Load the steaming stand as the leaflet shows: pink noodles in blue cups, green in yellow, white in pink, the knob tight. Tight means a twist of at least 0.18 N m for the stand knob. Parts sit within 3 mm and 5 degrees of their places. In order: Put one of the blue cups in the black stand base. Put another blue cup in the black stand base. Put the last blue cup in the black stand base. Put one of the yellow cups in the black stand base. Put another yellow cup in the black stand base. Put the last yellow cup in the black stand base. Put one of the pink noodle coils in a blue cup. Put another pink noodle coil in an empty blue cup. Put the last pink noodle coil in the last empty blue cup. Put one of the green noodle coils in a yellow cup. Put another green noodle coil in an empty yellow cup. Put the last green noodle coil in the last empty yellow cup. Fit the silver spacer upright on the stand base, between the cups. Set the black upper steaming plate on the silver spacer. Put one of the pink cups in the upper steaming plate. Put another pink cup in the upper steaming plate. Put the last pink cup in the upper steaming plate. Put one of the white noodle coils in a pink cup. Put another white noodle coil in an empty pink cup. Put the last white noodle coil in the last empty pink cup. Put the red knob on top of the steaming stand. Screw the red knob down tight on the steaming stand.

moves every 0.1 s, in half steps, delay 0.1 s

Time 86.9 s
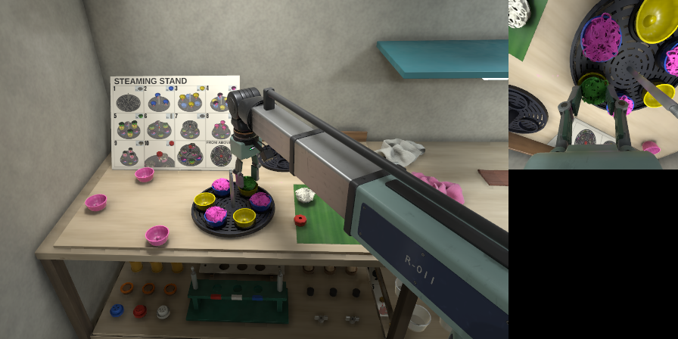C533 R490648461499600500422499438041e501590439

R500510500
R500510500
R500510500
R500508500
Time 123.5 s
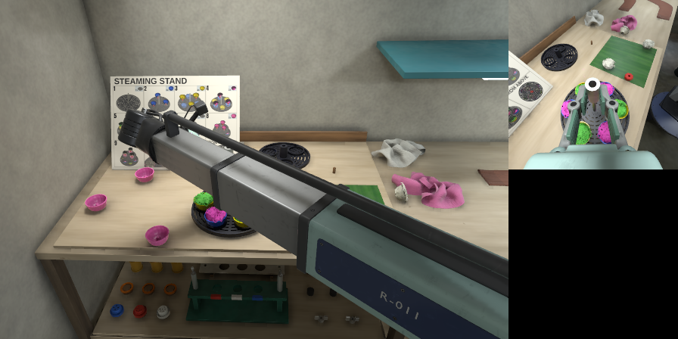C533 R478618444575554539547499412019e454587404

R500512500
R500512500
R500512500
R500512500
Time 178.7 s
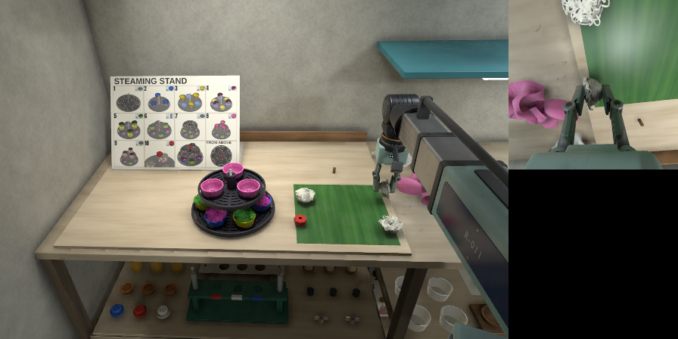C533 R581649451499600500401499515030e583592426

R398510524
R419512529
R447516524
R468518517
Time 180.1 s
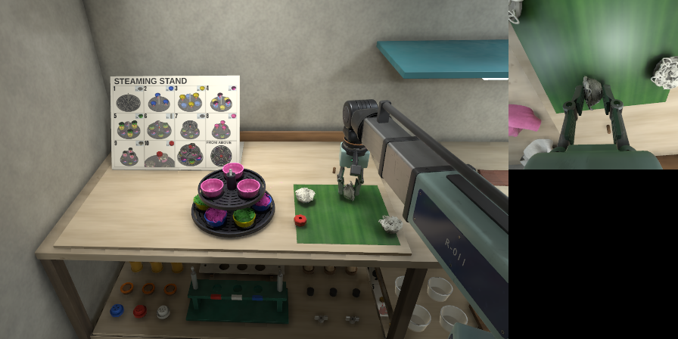C533 R561654456499600500401499515030e564596431

R500508500
R500500500
hold
hold
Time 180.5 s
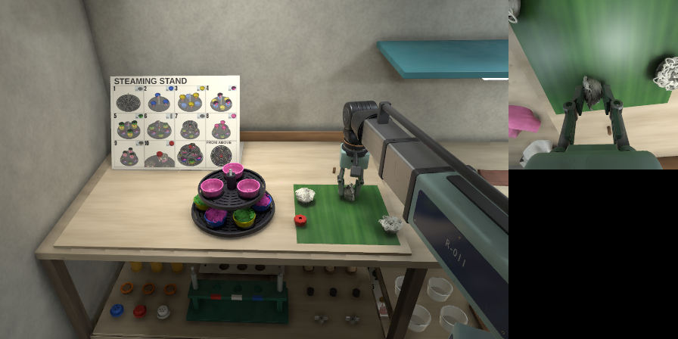C533 R562655456499600500401499515030e564597431

hold
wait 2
R500500500500500500523
hold
hold
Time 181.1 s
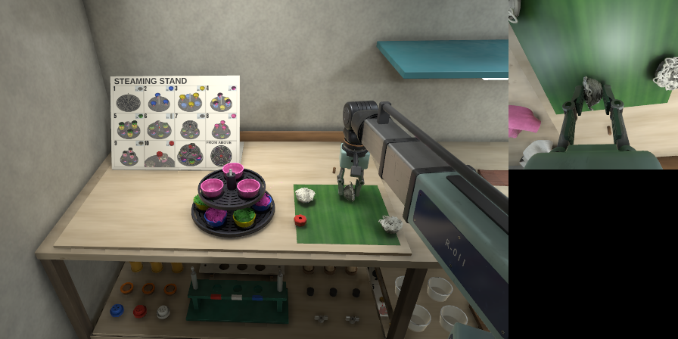C533 R562655456499600500401499515038e564596431

hold
R500498500
R500490500502496500500
R500482500506488499500
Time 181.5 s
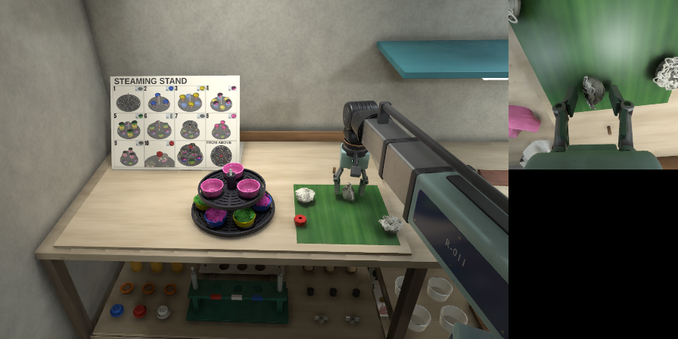C533 R562655456499600500401499515054e564596431

R502478500516470498500
R506476501524452498500
R508478501535436501500
R510478500539426506500
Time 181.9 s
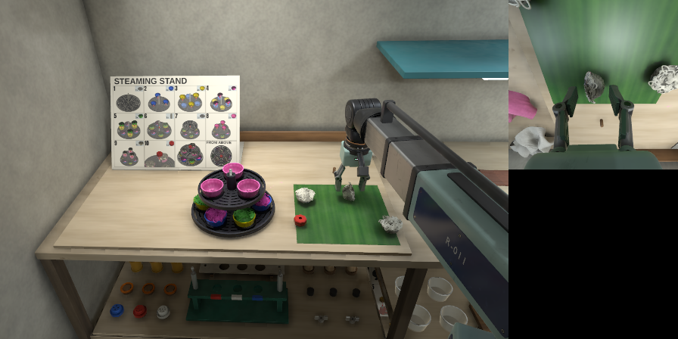C533 R562651456499600509400499496054e564594427

R510478500542420512500
R510478500543418516500
R508480501542416520500
R506482501538416524505
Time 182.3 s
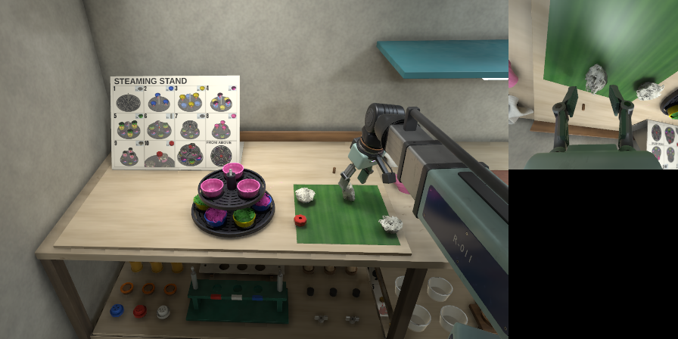C533 R564647456482594529413499452054e572593416

R506482499535416529500
R508484497530418534500
R508484497526420534500
R506488497520426535497
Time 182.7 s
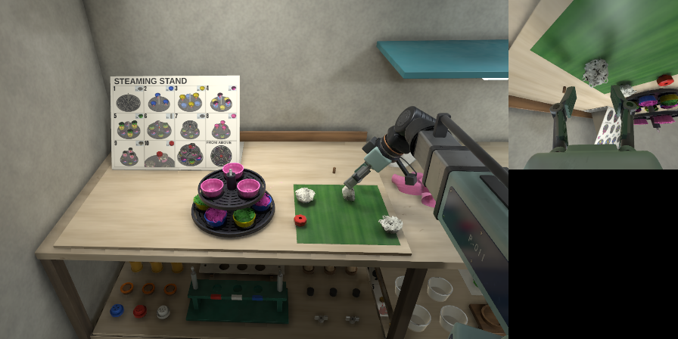C533 R565645456452583530446499416059e587595413

R504492497515436530500
R504498497510448525500
R504504497505466517500
R502508500502480512500
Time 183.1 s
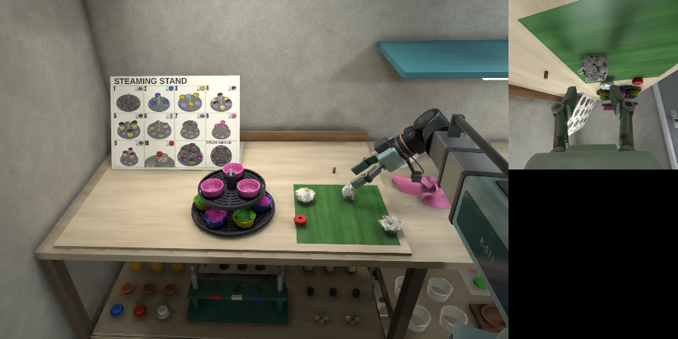C533 R566644455431570515479500402056e600600421

hold
R500504500500496502500
hold
hold
R500502500
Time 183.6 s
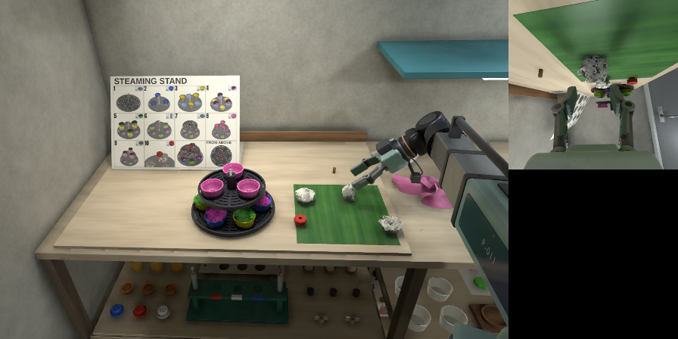C533 R566644455427568511485500401056e602603424

R502508500
R504516497
R505526495500500502500
R505534495
R503536495
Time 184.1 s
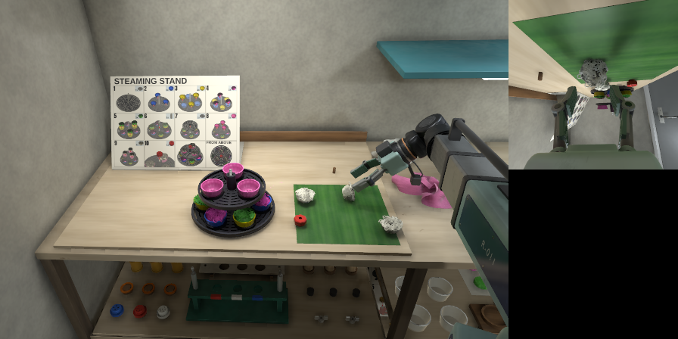C533 R566647455427568511485500401056e603605424

R502536498
R500534498
R500530500
R500524502
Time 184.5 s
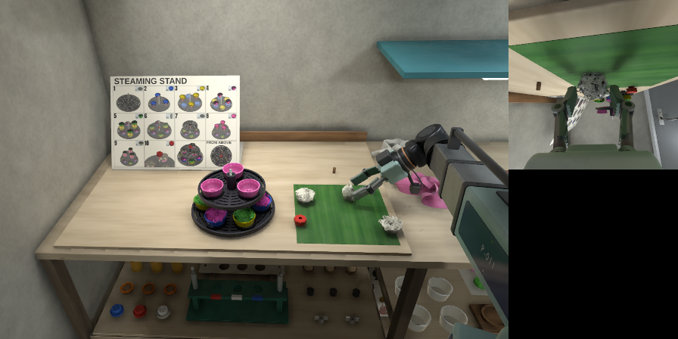C533 R567653454427567511485500401056e603611424

R500516502
hold
R500504500
hold
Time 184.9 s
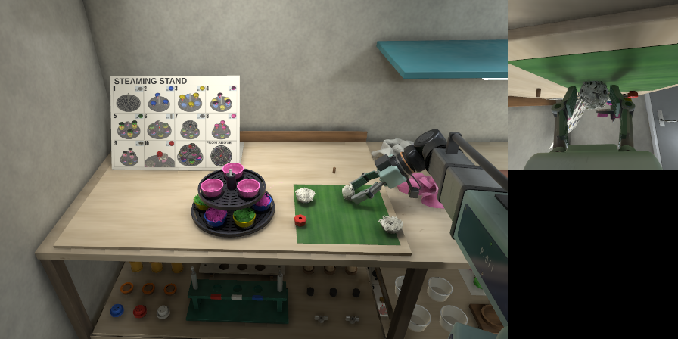C533 R567656455427567511485500401056e603613424

hold
hold
R500500500500500500480
hold
hold
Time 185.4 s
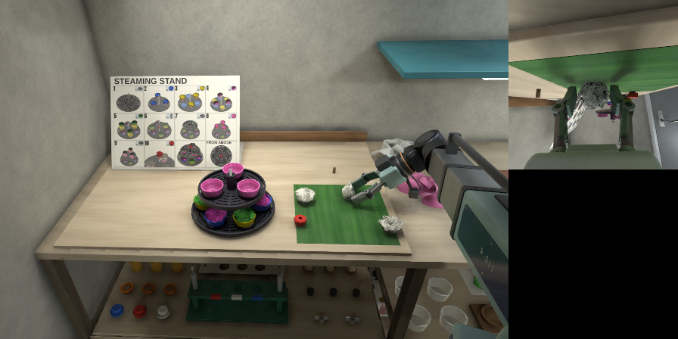C533 R567656455427567511485500401055e603614424

hold
hold
hold
R500498500
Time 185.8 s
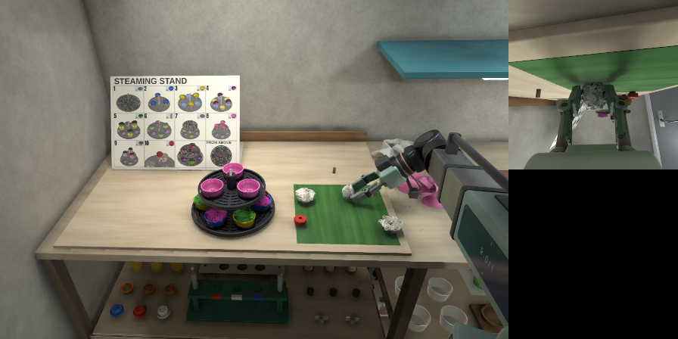C533 R567656455427567511485500401041e603614424

R498486500
R498474500500500498500
R496460501497498482500
R494454501494496462500
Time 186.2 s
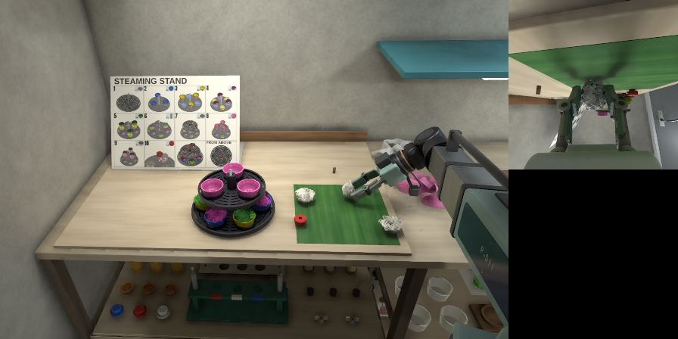C533 R567654455427568511485500401041e603612424

R490456502490494439500
R488466502488492423500
R488476504488492413500
R488482504490492410500
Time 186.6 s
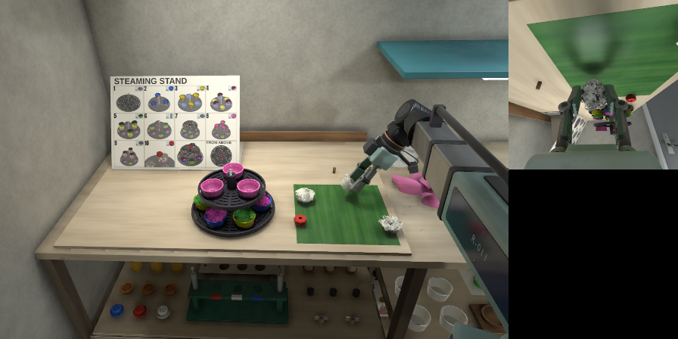C533 R565647455455589504489499401041e591597426

R489486506492492408500
R489490506492492408500
R489498506492492412500
R488504504496492420500
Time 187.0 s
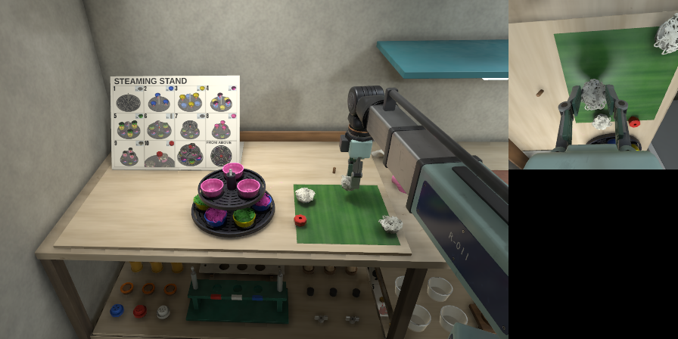C533 R563645455506600499493499400041e565588431

R490514504497494432500
R492522501498494446500
R496528501499496466500
R500526500
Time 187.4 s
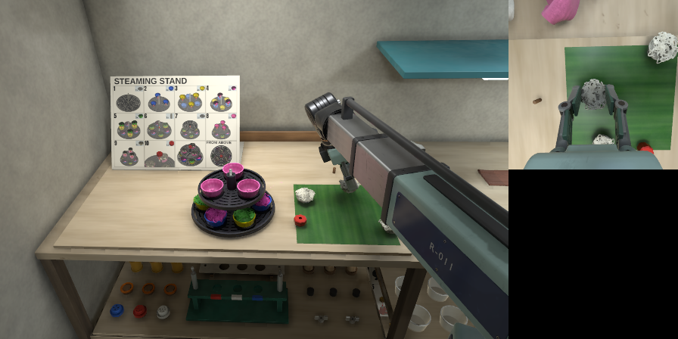C533 R561647456543590498497500400041e544594432

R502520500
R500510500
hold
hold
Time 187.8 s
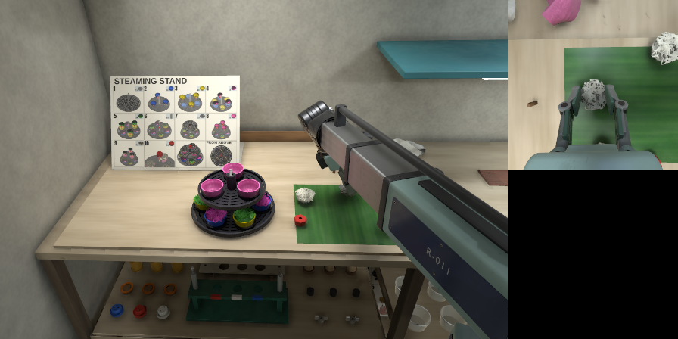C533 R561650456547588498497500400041e541598432

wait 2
R498504500
R498506500
R498508500
R498508500
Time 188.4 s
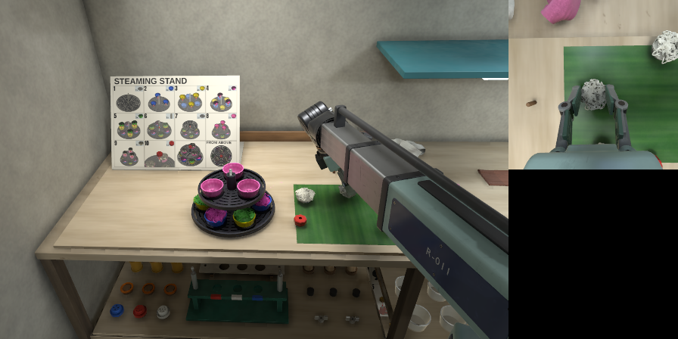C533 R561651456547588498497500400041e541599432

R498510500
R498510498
R500508500
R500506500
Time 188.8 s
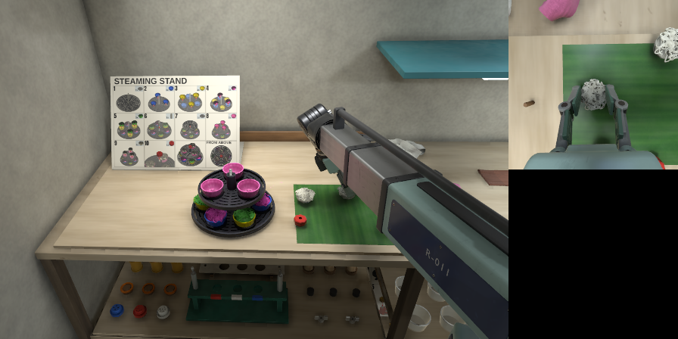C533 R561653456547588498497500400041e540600432

R500504500
R500500500
hold
hold
hold
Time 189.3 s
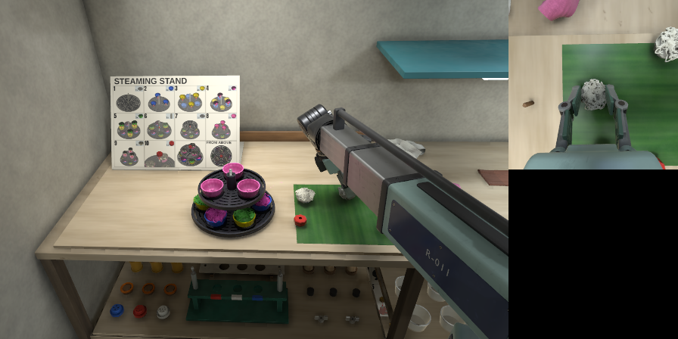C533 R561653456547588498497500400041e540600432

hold
hold
R500500500500500500515
R500500500500500500512
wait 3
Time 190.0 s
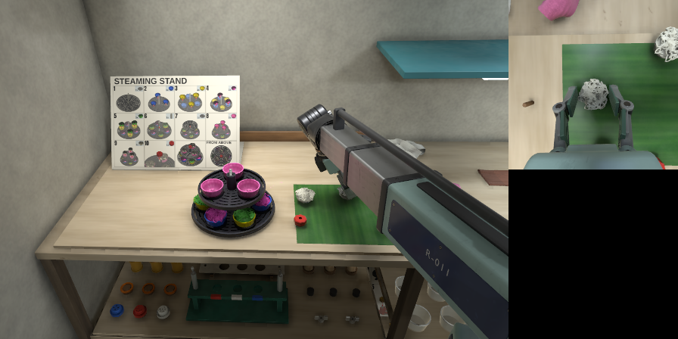C533 R561653456547588498497500400053e540600432

R500494500
R500486500499502504509
R500476500500502516500
R500472500501504532500
R502470500503506546500
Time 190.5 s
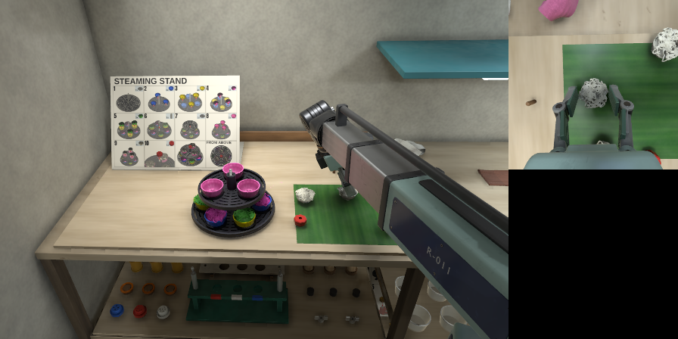C533 R561650456542591498497499400057e541598433

R502474502505508556500
R500482502505508556500
R500490502503508548500
R500502500504504536500
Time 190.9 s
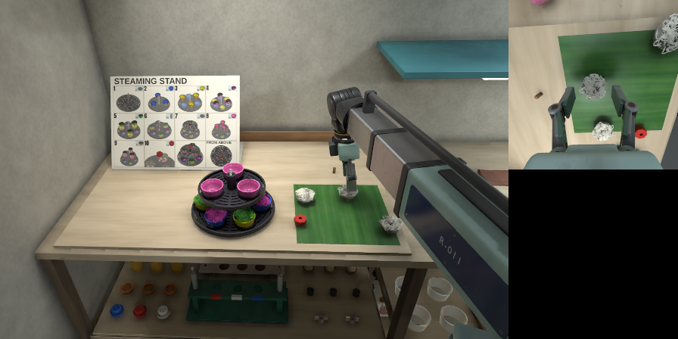C533 R561646456513599499492500400062e555590432

R500510500501502522500
R500512498
hold
hold
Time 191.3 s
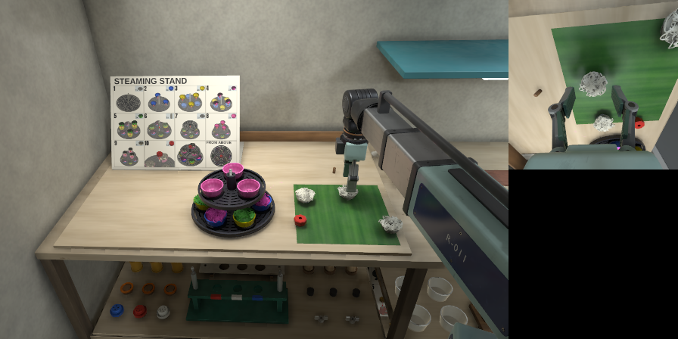C533 R561648456500600499491499400062e563590431

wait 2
R500506500
R502510500
R502516500
R502520500
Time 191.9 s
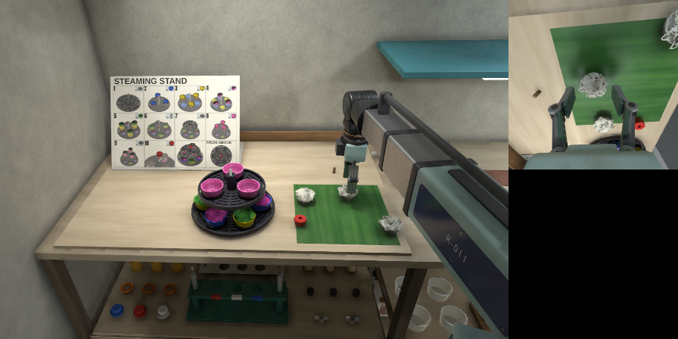C533 R561648456500600499491499400062e563591431

R502522500
R500520500
R500516500
R500512500500500500475
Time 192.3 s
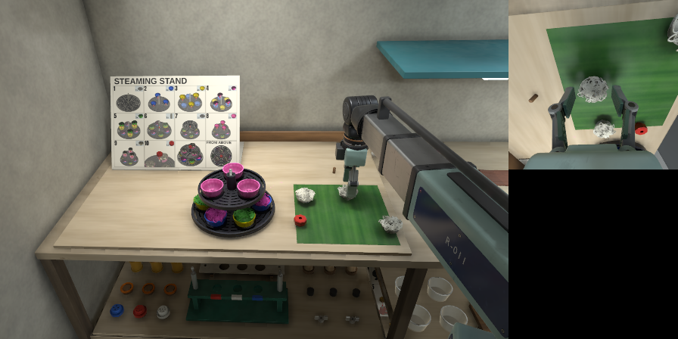C533 R561652456500600499491499400062e563594431

R500508500
hold
hold
R500500500
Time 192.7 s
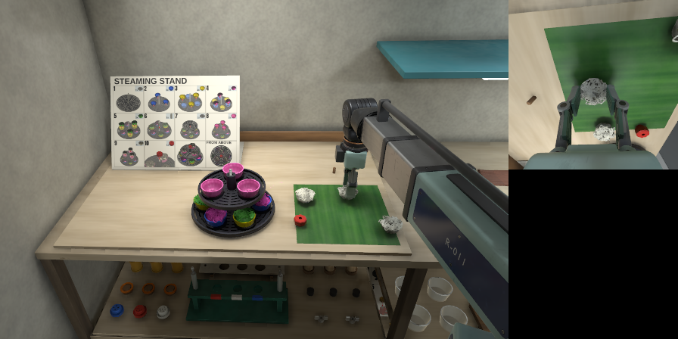C533 R561653456500600499491499400042e563595431

R498490498
R491474497
R468452491500502500500
R441434483
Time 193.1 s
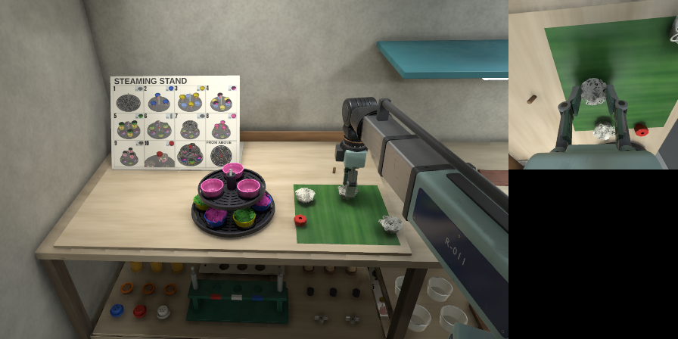C533 R561652456500600499491499400041e563594431

R407424476500504500500
R382424472500506500500
R366428470500506502500
R358434470500506502500
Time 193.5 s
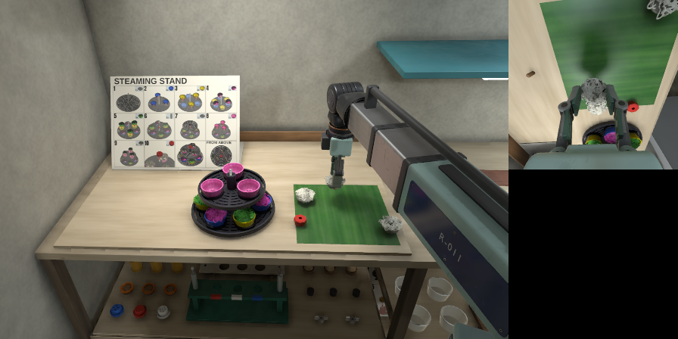C533 R548640452501600499489499401041e552584428

R355438466500506502500
R353444464500508500500
R352452462
R354460462498506502500
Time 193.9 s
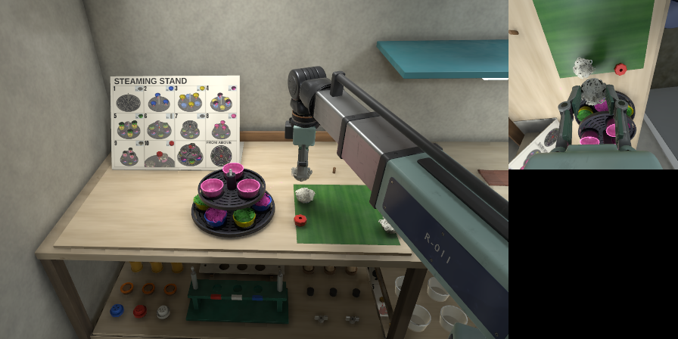C533 R524629447500600500485500401041e531575423

R363472463498506502500
R378486468498506502500
R405506476
R435524484500504500500
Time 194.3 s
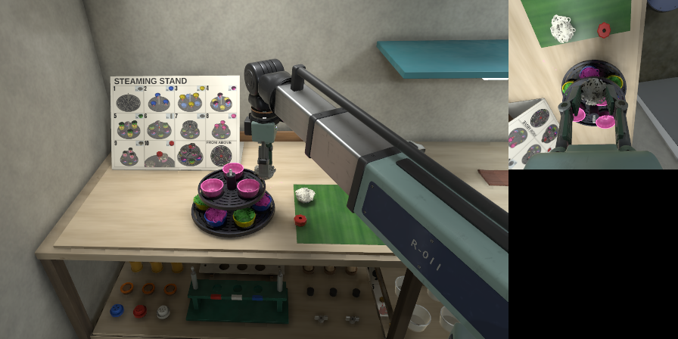C533 R500624440500600499482499402041e511570418

R464534491
R483532497
R496522499
hold
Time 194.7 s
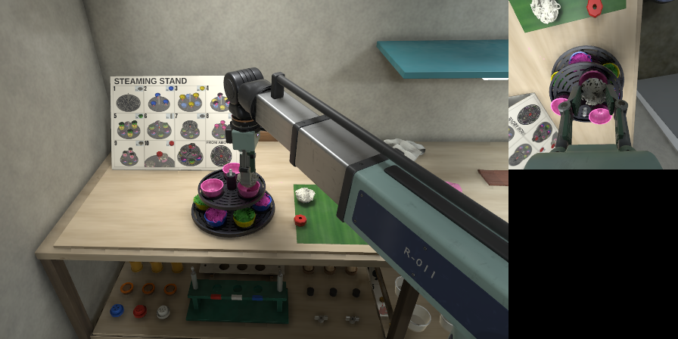C533 R491628438500600499480499402041e504574416

hold
R500500500
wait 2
R500502500
R500506500
R500510500
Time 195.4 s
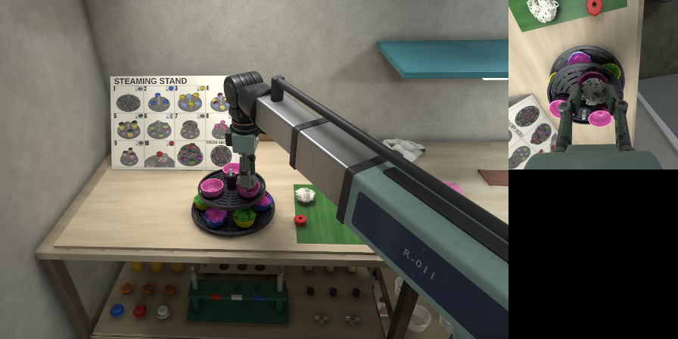C533 R491630438500600499480499402041e504575416

R500512500
R500512500
R500512500
R500510500
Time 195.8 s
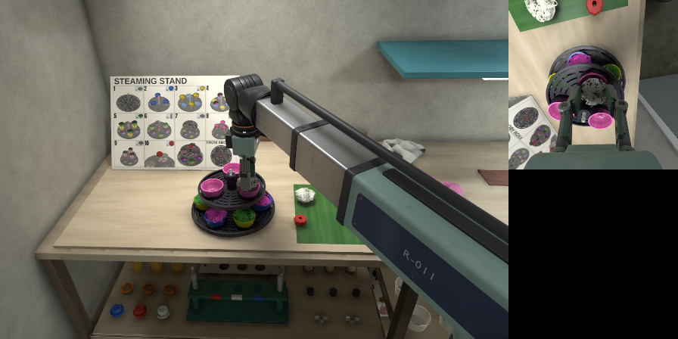C533 R491631438500600499480499402041e504576416

R500508500
R500506500
R500504500
hold
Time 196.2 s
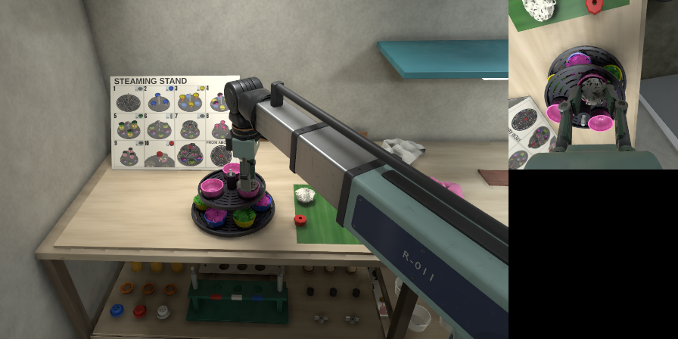C533 R491633438500600499480499402041e504578416

R500502500
hold
hold
hold
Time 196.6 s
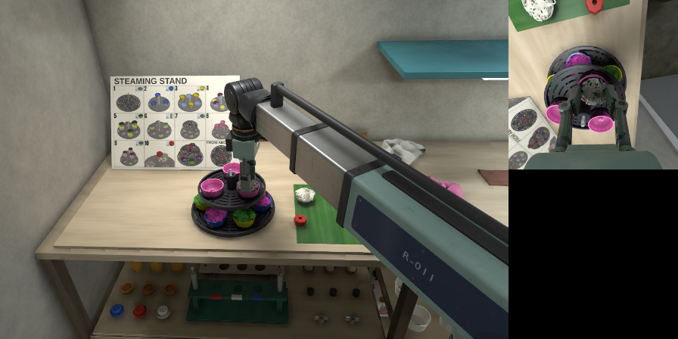C533 R491633438500600499480499402041e504578416

R500500500500500500514
R500500500500500500512
hold
hold
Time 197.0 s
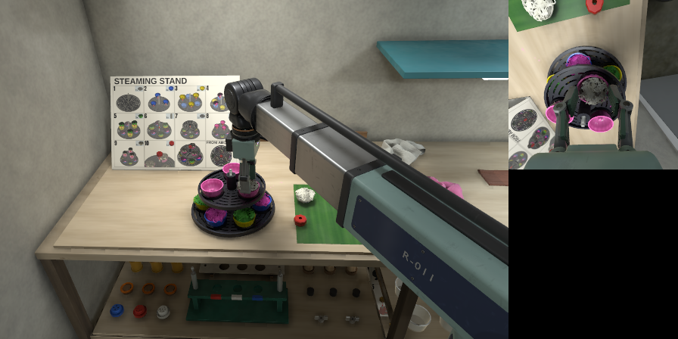C533 R491633438500600499480499402053e504578416

R500494500
R502482500
R511474504
R528470510500502500500
